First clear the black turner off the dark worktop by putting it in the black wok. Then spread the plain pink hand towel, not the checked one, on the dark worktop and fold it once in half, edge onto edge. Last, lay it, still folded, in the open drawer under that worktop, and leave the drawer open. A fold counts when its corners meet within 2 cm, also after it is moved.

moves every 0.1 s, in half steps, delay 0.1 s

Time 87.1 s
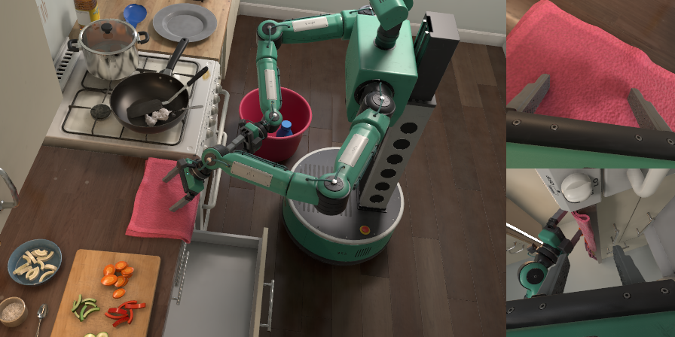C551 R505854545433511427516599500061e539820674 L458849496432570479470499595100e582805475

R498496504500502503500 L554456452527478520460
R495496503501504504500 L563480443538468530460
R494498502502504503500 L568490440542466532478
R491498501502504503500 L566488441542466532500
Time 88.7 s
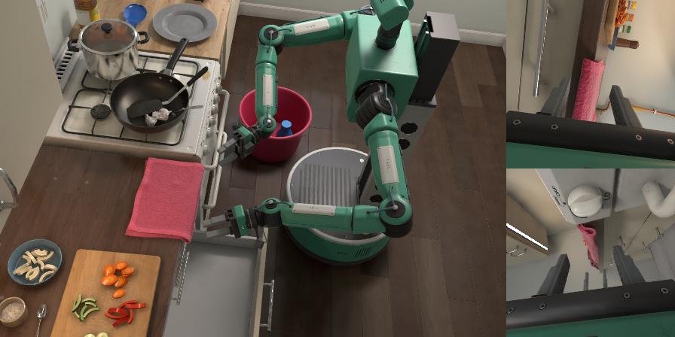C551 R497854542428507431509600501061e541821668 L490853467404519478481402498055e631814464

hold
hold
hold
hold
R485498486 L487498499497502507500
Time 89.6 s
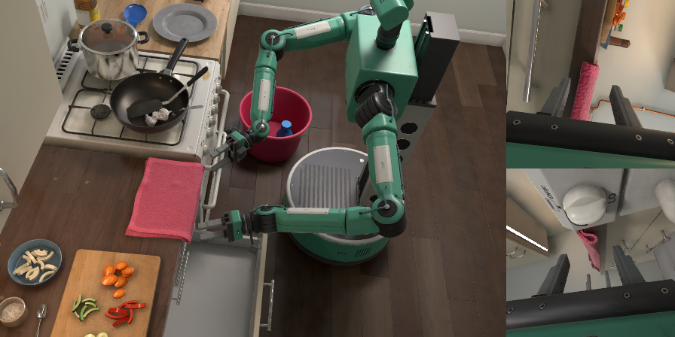C551 R490855536428506431508600500061e542822662 L485854466403511480489401498055e626814464

R473498475498500501500 L473496497497502507500
R478498479 L473496497500502503500
R482498481 L473496497
R489496491 L484496499
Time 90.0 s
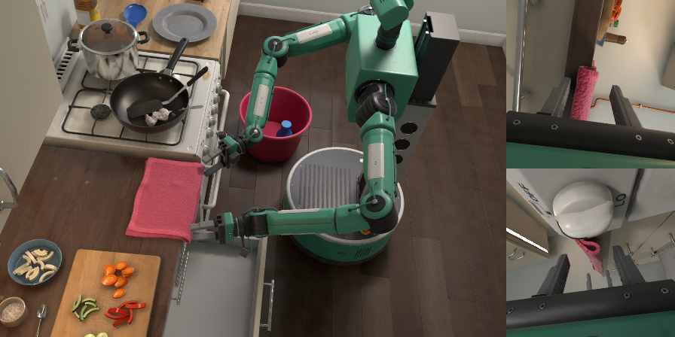C551 R484855530427505431508600499061e545824655 L479854465402507482493400499055e617810465

R499496498
hold
hold
R501494502501500502460 L501496502501500502460
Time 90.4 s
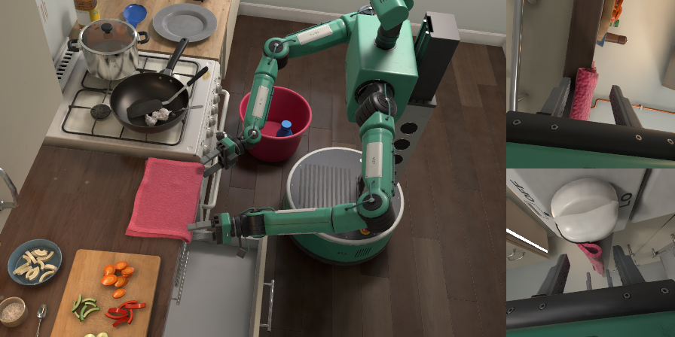C551 R483854529427505431508600499061e546824653 L477854464402507482493400499055e615809465

R501492502500500500460 L501494502500500500460
R501492502500500500460 L501494502500500500460
R502494503500500500474 L504494502500500500477
hold
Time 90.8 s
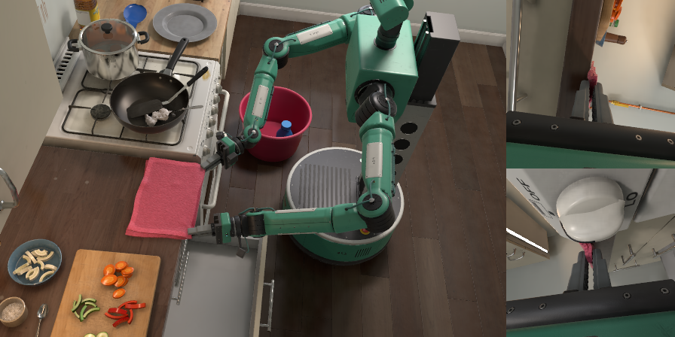C551 R483854529427505431508600500005e546823653 L477853464402507482494400499004e615809465

hold
L501496502
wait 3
R509470499498498497500 L507468500498498494500
R515442497495496493500 L513438498495496486500
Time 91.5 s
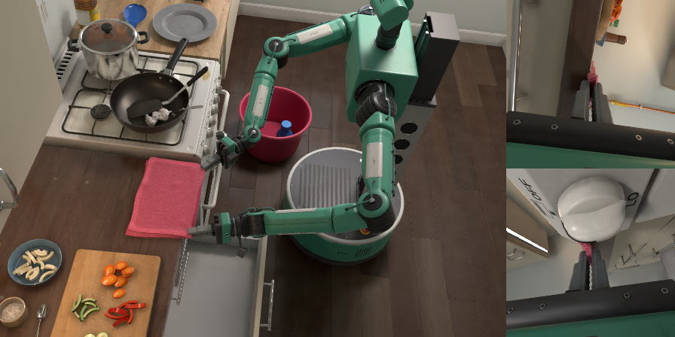C551 R483853529428506431508600500005e546823653 L477853464402507482493400499004e615809465

R520424498496494491500 L520418501494496485500
R520422498495494489500 L521416502493498483500
R521430495495492489500 L520422501493498480500
R520436493492492489500 L520428498493500480500
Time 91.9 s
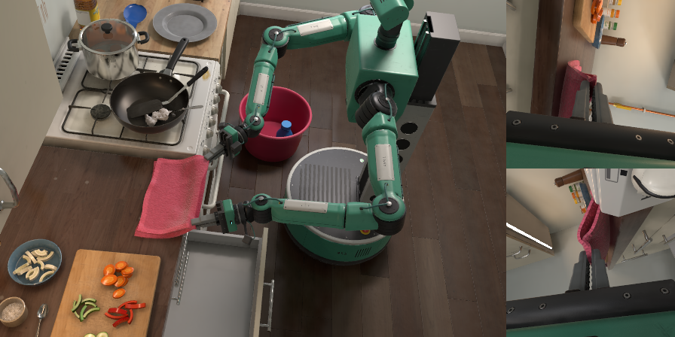C551 R487838528431508428515599497005e543813656 L481837464404518479481402503004e624811464

R523440494491492487500 L525430494494502477500
R527440493488490484500 L529428492492502474500
R530442491487488482500 L533424494492502471500
R535442487486488480500 L537422491490502468500
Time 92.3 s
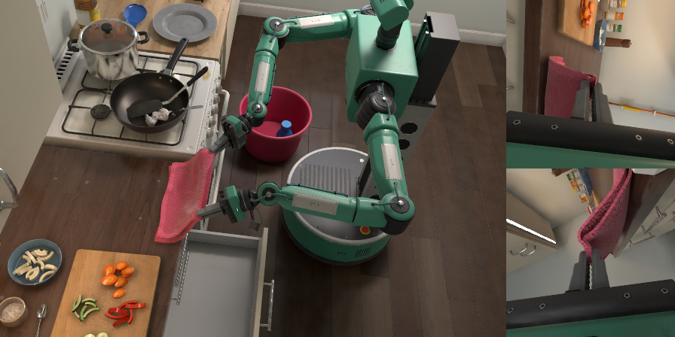C551 R492826526437510423525596492005e542805659 L486822462408532478465407508004e629809464

R541446481484488477500 L546426485490504465500
R549460475481488467500 L552436480492506461500
R556476472478486459500 L559446476494508457500
R563488468478486455500 L563456475495510455500
